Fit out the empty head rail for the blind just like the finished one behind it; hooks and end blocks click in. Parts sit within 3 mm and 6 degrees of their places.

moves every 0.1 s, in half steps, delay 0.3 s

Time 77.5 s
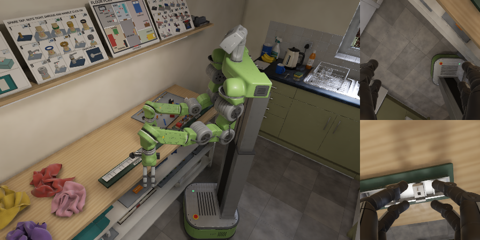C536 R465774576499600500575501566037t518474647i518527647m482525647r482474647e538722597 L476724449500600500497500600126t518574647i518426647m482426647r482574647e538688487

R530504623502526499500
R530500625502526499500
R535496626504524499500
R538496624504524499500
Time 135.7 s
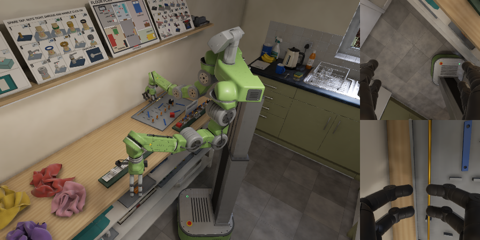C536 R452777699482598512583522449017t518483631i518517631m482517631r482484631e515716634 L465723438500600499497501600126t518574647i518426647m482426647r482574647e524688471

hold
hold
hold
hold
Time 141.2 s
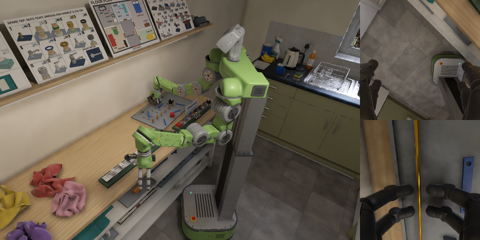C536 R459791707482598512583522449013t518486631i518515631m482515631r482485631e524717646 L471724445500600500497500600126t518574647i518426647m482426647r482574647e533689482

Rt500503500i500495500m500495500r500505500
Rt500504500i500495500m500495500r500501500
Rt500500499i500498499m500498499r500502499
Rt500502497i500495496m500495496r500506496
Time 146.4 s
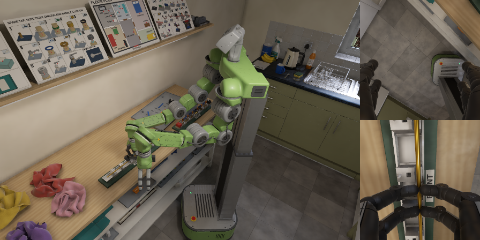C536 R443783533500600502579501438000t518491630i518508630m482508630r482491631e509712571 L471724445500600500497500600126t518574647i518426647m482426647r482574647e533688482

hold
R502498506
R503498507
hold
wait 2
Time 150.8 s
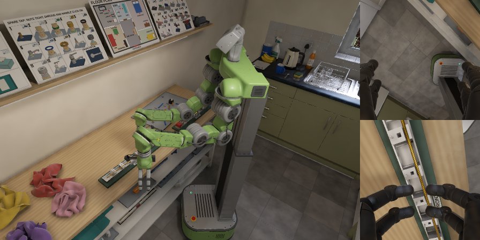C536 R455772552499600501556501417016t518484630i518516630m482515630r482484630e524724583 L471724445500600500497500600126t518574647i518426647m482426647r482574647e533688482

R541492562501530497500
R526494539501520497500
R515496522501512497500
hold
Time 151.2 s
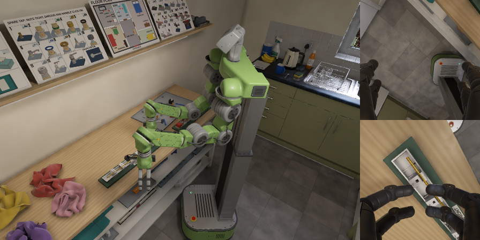C536 R468769570499600501528501404016t518484630i518516630m482515630r482484630e538730593 L471724445500600500497500600126t518574647i518426647m482426647r482574647e533688482

R502500506502502499500
hold
hold
hold
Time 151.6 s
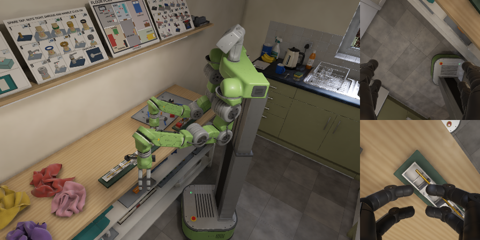C536 R471768575500600501517500402016t518484630i518516630m482515630r482484630e541730596 L471724445500600500497500600126t518574647i518426647m482426647r482574647e533689482

hold
R502500499
R502500499
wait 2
Rt500499501i500501501m500501501r500499501
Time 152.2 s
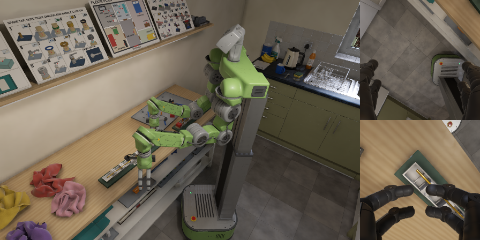C536 R471768575500600501517501402016t518484630i518516630m482515630r482484630e541730596 L471724445500600500497500600126t518574647i518426647m482426647r482574647e533689482

Rt500490509i500509509m500510509r500491509
Rt500474516i500529517m500529517r500472517
Rt500457516i500546516m500547516r500454516
Rt500453508i500544509m500544509r500456509
Rt500468501i500529501m500529501r500471501
Rt500483498i500517498m500517498r500483498
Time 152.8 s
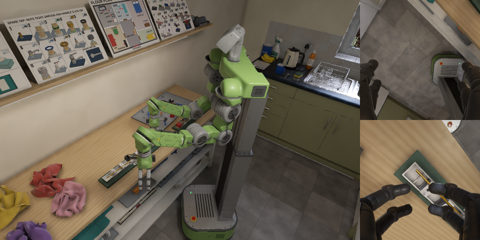C536 R471768575500600501517501402034t518475639i518525639m482525639r482475639e541730596 L471724445500600500497500600126t518574647i518426647m482426647r482574647e533689482

Rr500492498
Rt500497499
Ri500501499
R502500506500502500500t500508500i500496500m500496500r500503500
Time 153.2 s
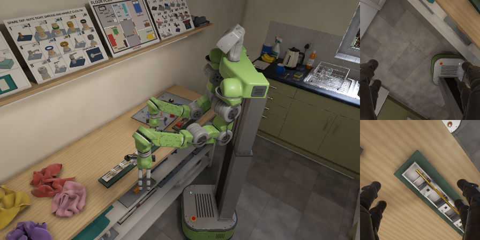C536 R471768575500600501517501402124t518429647i518569648m482569648r482431648e541730596 L471724445500600500497500600126t518574647i518426647m482426647r482574647e533689482

R502500516500506500500t500513500i500491500m500490500r500509500
R505500535502514499500i500489500m500489500r500511500
R503500559502526499500t500509499i500490499m500490499r500510499
R502502583504536499500t500505499i500490499m500490499r500510499
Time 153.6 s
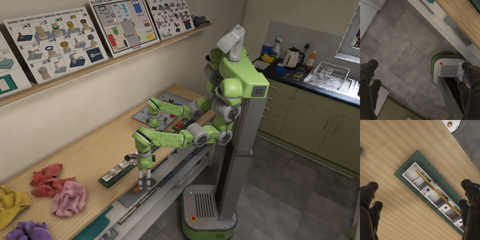C536 R471768575500600501517501401126t518426647i518573647m482574647r482427647e541730596 L471724445500600500497500600126t518574647i518426647m482426647r482574647e533689482

R504502606504546499500t500504500i500489500m500490500r500511500
R504502618506550500500t500504500i500488500m500489500r500512500
R506500622506550500500t500506500i500488500m500488500r500512500
R508502621506548500500t500507500i500488500m500489500r500511500
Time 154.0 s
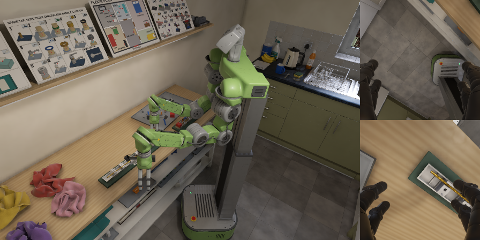C536 R472769587502600503499503400102t518442646i518559647m482559647r482441647e543730599 L471724445500600500497500600126t518574647i518426647m482426647r482574647e533689482

R510502621507548502500t500508500i500488500m500489500r500512500
R513502619507548502500t500508500i500488500m500488500r500512500
R520502619509548501500t500508500i500495500m500495500r500505500
R526504619509548501500t500509500i500495500m500495500r500505500
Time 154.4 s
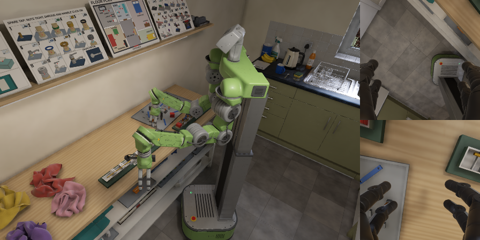C536 R473769613504600505463506407082t518448646i518546647m482546647r482454647e544731605 L471724445500600500497500600126t518574647i518426647m482426647r482574647e533689482

R530502617507548502500t500509500m500497500
R531500615508548503500t500501500i500496499m500496499r500504499
R533502616510550503500t500501500i500499500m500499500r500501500
R533502616510550503500t500504500m500499500
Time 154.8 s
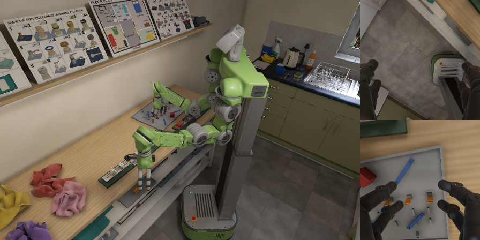C536 R476770635505600507436509424064t518456646i518536647m482537647r482464647e543732611 L471724445500600500497500600126t518574647i518426647m482426647r482574647e533689482

R535500615510550503500i500494499m500494499r500506499
R537500614510552505500t500501500i500500501m500499500r500500501
R540502615510552505500t500501500i500501500r500499500
R538502616510552505500t500501500
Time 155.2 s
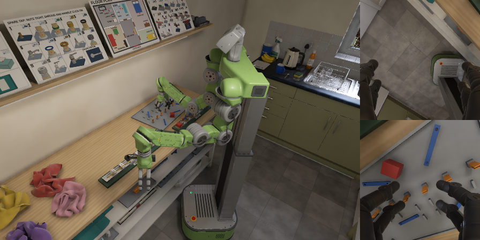C536 R484771663506599510410510457056t518462646i518534646m482535647r482466647e542733618 L471724445500600500497500600126t518574647i518426647m482426647r482574647e533689482

R535502619511552506500
R534504618511552506500
R531506608511550506500
R527508593509544507500
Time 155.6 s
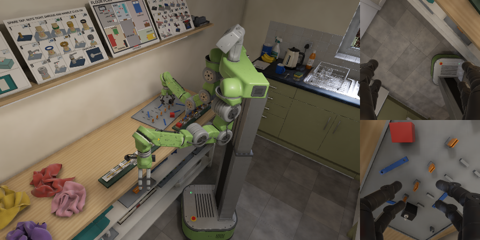C536 R491771684508599513401509490052t518465646i518533647m482533646r482467647e540732628 L471724445500600500497500600126t518574647i518426647m482426647r482574647e533689482

R521510571509534507500
R513512546508522503500
R506510521505510502500
R500506506
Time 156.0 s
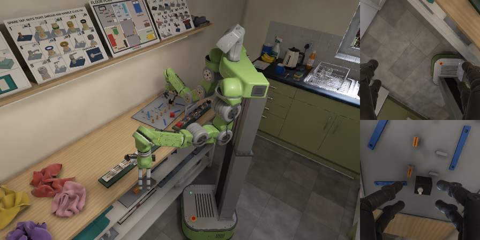C536 R498773709510598516404505529052t518466647i518534646m482533647r482466647e538729641 L471724445500600500497500600126t518574647i518426647m482426647r482574647e533689482

hold
hold
R502498499
hold
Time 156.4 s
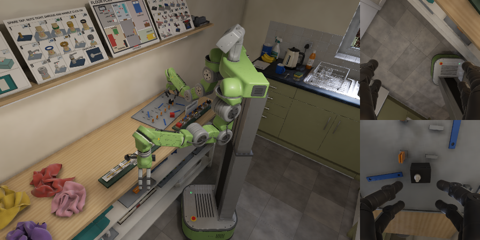C536 R500776718510598518409501542052t518466647i518534646m482533647r482466647e538727644 L471724446500600500497500600126t518574647i518426647m482426647r482574647e533689482

hold
hold
R500498496
hold
hold
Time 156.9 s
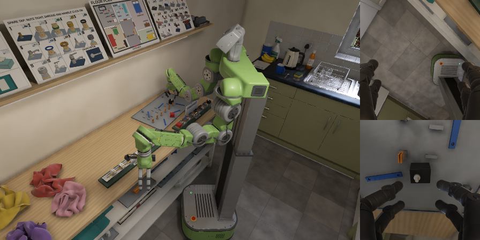C536 R500776718509598518409501542052t518466647i518534646m482533647r482466647e538727644 L471724445500600500497500600126t518574647i518426647m482426647r482574647e533689482

hold
R502506499
R502518499
R503530501
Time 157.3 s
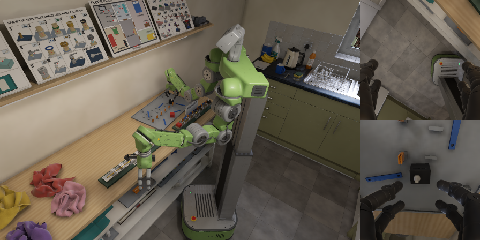C536 R500776717509598518409501542052t518466647i518534646m482533647r482466647e538728644 L471724445500600500497500600126t518574647i518426647m482426647r482574647e533689482

R501534504
R503530501
R502520499
R502510499501500502500
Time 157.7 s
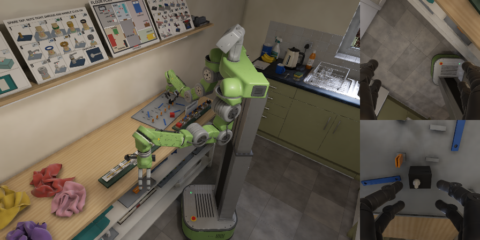C536 R500780718510598518409501542052t518466647i518534646m482533647r482466647e538728643 L471724445500600500497500600126t518574647i518426647m482426647r482574647e533689482

R502500499
hold
hold
Rt500503500i500497500m500497500r500503500
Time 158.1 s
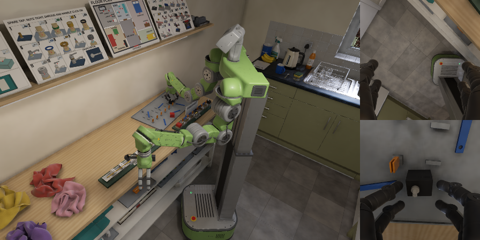C536 R500785718509598518409501542052t518466647i518534646m482533647r482466647e539729643 L471724445500600500497500600126t518574647i518426647m482426647r482574647e533689482

Rt500508500i500492500m500492500r500508500
Rt500512500i500488500m500488500r500512500
Rt500512500i500488500m500488500r500512500
Rt500503499i500495499m500495499r500505499
Rt500513495i500479493m500482493r500518493
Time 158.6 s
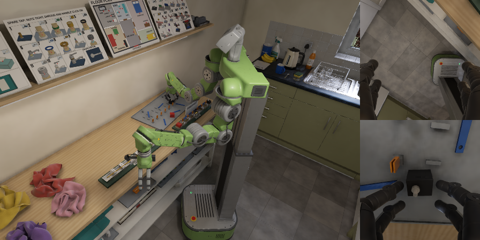C536 R500785718509598518409501542047t518469647i518532647m482531647r482468647e539729643 L471724445500600500497500600126t518574647i518426647m482426647r482574647e533689482

Rt500524489i500464483m500469484r500531484
Rt500530486i500459478m500465480r500535480
Ri500460479m500477487r500523487
Rt500531486i500458478m500480489r500520490
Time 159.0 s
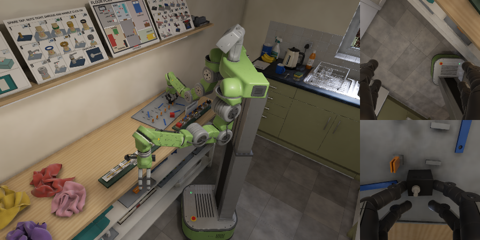C536 R500785718509598518409501542034t518475646i518525647m482519645r482480645e539729643 L471724445500600500497500600126t518574647i518426647m482426647r482574647e533689482

Rt500530487i500458479m500481490
Ri500459479r500519490
Rt500529488i500460480m500482490r500518490
Rt500527489i500462482m500483491r500516491
R502490499t500526489i500463483m500485492r500515492
R504482499t500525490i500464484m500486493r500514493
R503470497t500524490i500466485m500487493r500513494
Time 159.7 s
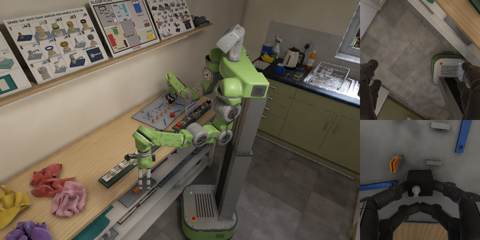C536 R500785718509598518409501542031t518477646i518524646m482505640r482495640e539729643 L471724445500600500497500600126t518574647i518426647m482426647r482574647e533689482

R501460491497496499500t500523491i500466486m500488494r500512494
R495458476495486498500i500467486r500511494
R490462457494472496500t500522492m500489495r500511495
R482472430492456495500i500468487
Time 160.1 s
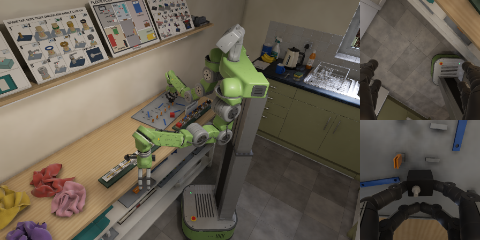C536 R500781718509598518409500541031t518477646i518525646m482505640r482494641e539728643 L471724445500600500497500600126t518574647i518426647m482426647r482574647e533689482

R475482407490444495500r500510495
R471488391487434494500t500521492i500469487m500490495
R467492386487430494500i500470488m500491495r500509495
R466496382486428497500t500520493i500471489m500492496r500508496
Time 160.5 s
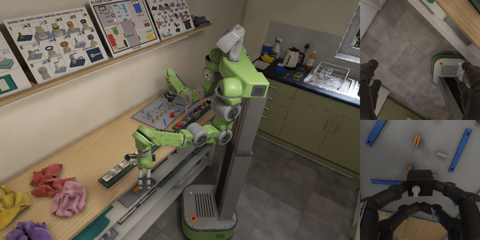C536 R497774706507599515402504517032t518477646i518525646m482505641r482494641e539730639 L471724446500600500497500600126t518574647i518426647m482426647r482574647e533689482

R467498380486426497500
R468500382489428498500
R468500382489428500500
R465500381489428500500t500519493i500472490m500493497r500507497
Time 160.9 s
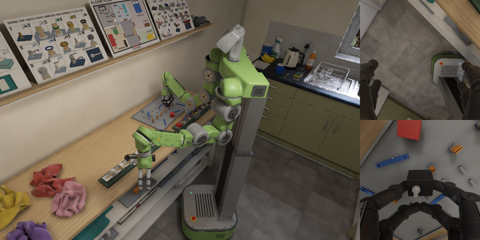C536 R490772685504599511404507472032t518477646i518525646m482505641r482494641e541733627 L471724445500600500497500600126t518574647i518426647m482426647r482574647e533689482

R463500381490430502500i500473490
R464502383491432504500r500506497
R464502383491432505500m500494497
R467500384491434505500t500518494r500506497
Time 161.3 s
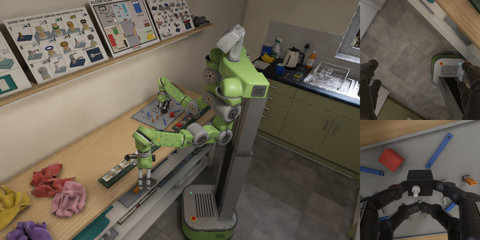C536 R483772660501600505432504427032t518477646i518525646m482505641r482494641e544734617 L471724445500600500497500600126t518574647i518426647m482426647r482574647e533689482

R473498384491436505500
R475498383494436507500
R477496384495436508500
R487496383495434510500i500474490r500505497
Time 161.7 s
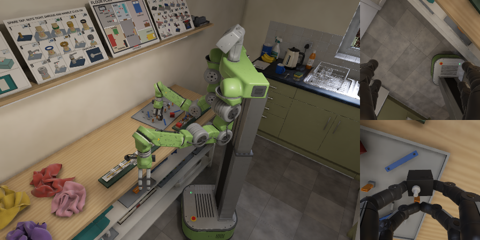C536 R474772635497600499476498403032t518477646i518525646m482506641r482494641e545735611 L471724445500600500497500600126t518574647i518426647m482426647r482574647e533689482

R499496380495434510500
R510498381496434512500
R515500383497434514500
R518504395496438512500
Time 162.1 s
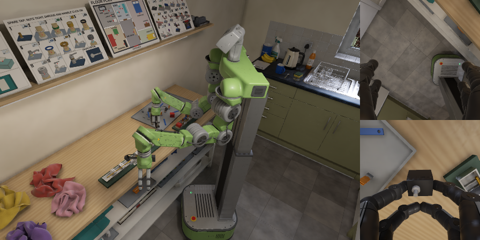C536 R469772607492599493529496405032t518477647i518525646m482506641r482494641e546735605 L471724445500600500497500600126t518574647i518426647m482426647r482574647e533689482

R517508414495448510500
R511514440497464508500
R506516466498478505500
R503514486
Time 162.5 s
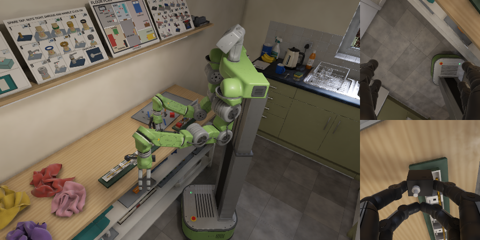C536 R471772583489599488569499428032t518477647i518525646m482505641r482493641e550736601 L471724445500600500497500600126t518574647i518426647m482426647r482574647e533689482

R503510497499498503500
hold
hold
hold
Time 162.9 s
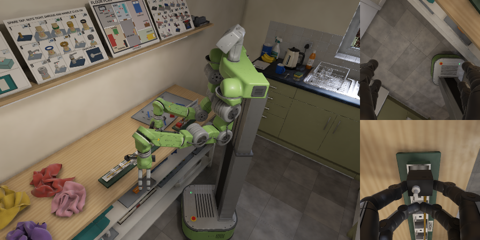C536 R472775576487598485579501438032t518477647i518525646m482505641r482493641e552738600 L471724445500600500497500600126t518574647i518426647m482426647r482574647e533689482

hold
R501500502
R501500504
hold
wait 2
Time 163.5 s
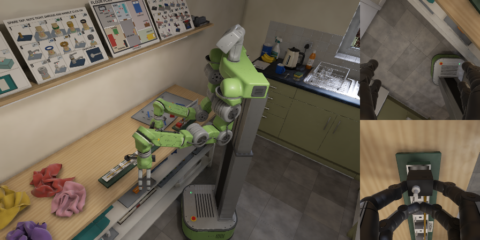C536 R472776576487598485579501438032t518477647i518525646m482505641r482493641e552738600 L471724445500600500497500600126t518574647i518426647m482426647r482574647e533689482

R501498502498498501500
R501498504
R501502504496498501500
R501506502
R501506502
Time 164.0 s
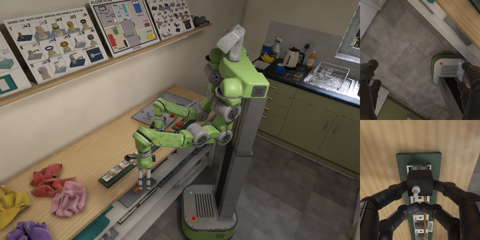C536 R472776576487598484579501438032t518477647i518525646m482505641r482493641e552738600 L471724445500600500497500600126t518574647i518426647m482426647r482574647e533689482

R501506502
R503506501
hold
hold
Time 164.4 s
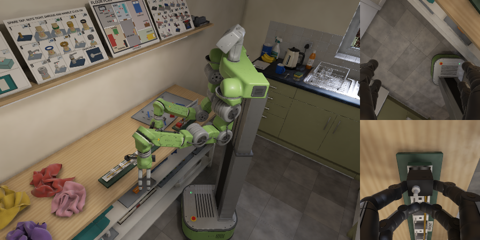C536 R472777577486598483579500439032t518477647i518525646m482505641r482493641e553738601 L471724445500600500497500600126t518574647i518426647m482426647r482574647e533689482

hold
R501500502502500499500
R500504500504502499500
R500506500504502499500
R502506499
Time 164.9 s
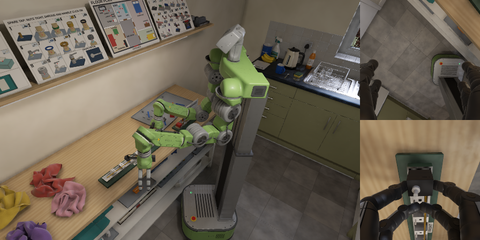C536 R472778577486598483579500439032t518477647i518525646m482505641r482493641e553739601 L471724445500600500497500600126t518574647i518426647m482426647r482574647e533689482

R503504501
R503504503
R504504505
R503504503
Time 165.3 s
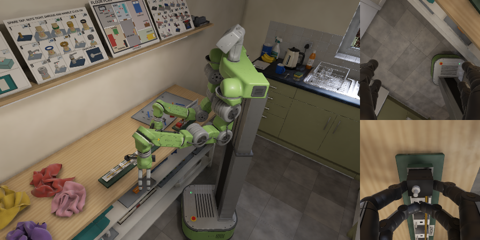C536 R472779576487598485579501438032t518477647i518525646m482505641r482493641e552738600 L471724445500600500497500600126t518574647i518426647m482426647r482574647e533689482

R503504501
R503506501
R503508501
R500508500
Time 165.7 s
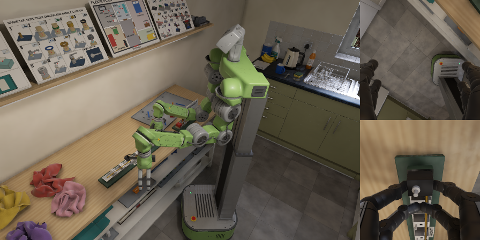C536 R472780577487598485579501438032t518477647i518525646m482505641r482493641e553739600 L471724445500600500497500600126t518574647i518426647m482426647r482574647e533689482

R500508500
R503508501
R503508501
hold
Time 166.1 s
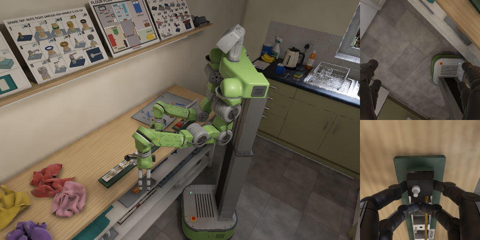C536 R472782577487598485579501438032t518477647i518525646m482505641r482493641e553739600 L471724445500600500497500600126t518574647i518426647m482426647r482574647e533689482

hold
hold
R501500502
hold
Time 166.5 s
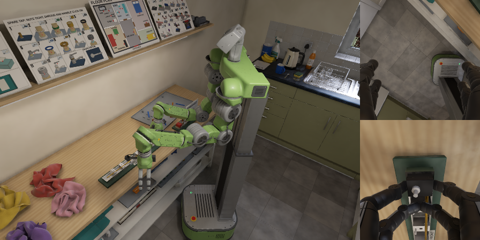C536 R472783577487598485579501438032t518477647i518525646m482505641r482493641e553739600 L471724445500600500497500600126t518574647i518426647m482426647r482574647e533689482

hold
hold
R503498501
hold
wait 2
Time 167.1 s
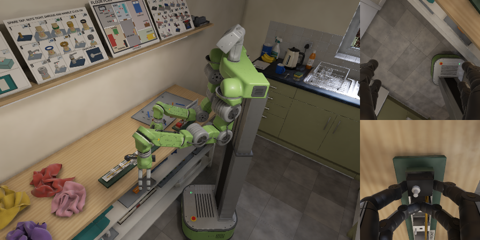C536 R472783577487598485579501438032t518477647i518525646m482505641r482493641e553739600 L471724445500600500497500600126t518574647i518426647m482426647r482574647e533689482

R501500502t500514495i500481494m500496498r500505498
Rt500504499i500494499m500499500r500501500
Rt500499500i500501500m500501500r500499500
Rt500498500i500501500m500501500r500499500
Rt500498500i500501500m500502500r500498500
Rt500498500i500502500m500502500r500497500
Rt500494500i500506500m500510502r500490502
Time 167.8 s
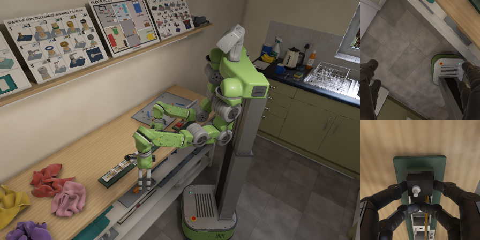C536 R472783577487598485579501438035t518475647i518526647m482507642r482492641e553739600 L471724445500600500497500600126t518574647i518426647m482426647r482574647e533689482

Rt500490500i500512500m500521504r500480504
Rt500493500i500509500m500523504r500479504
R503500501t500497500i500504500m500520503r500478504
Ri500498500m500519503r500486502
Rm500516503r500495501
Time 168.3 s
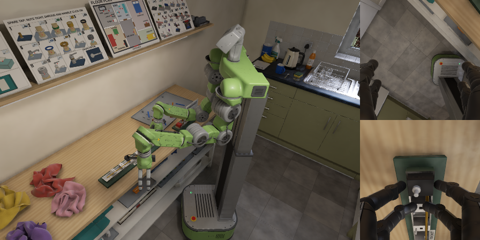C536 R472783577487598485579501438043t518471647i518530647m482511642r482487642e553739600 L471724445500600500497500600126t518574647i518426647m482426647r482574647e533689482

Rm500504501
R503494501m500498500
R503488503r500501500
R501476504
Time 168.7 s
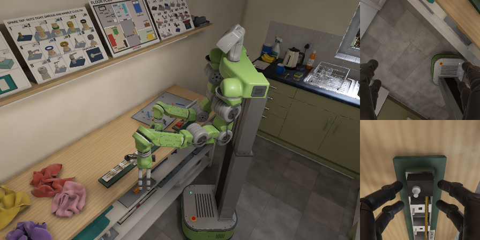C536 R472783577487598485579501438054t518466647i518536647m482534646r482465646e553739600 L471724445500600500497500600126t518574647i518426647m482426647r482574647e533689482

R499466509500498500500
R495462527503494501500m500499500
R494464552504492499500
R489472579504488499500
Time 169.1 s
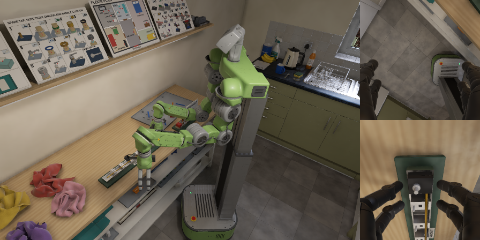C536 R472780577487598485579501438052t518466647i518534647m482535647r482466646e553739600 L471724445500600500497500600126t518574647i518426647m482426647r482574647e533689482

R487480599504484500500
R488488614506484500500
R492492619506484500500
R501494620506486500500
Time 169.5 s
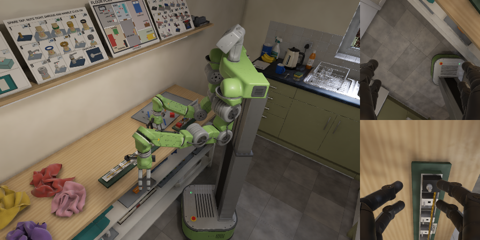C536 R470773587488598486583502444052t518466647i518534647m482534647r482466646e550736602 L471724445500600500497500600126t518574647i518426647m482426647r482574647e533689482

R511494618506486500500
R523494617506486498500
R535496615506488498500
R545498611506488500500
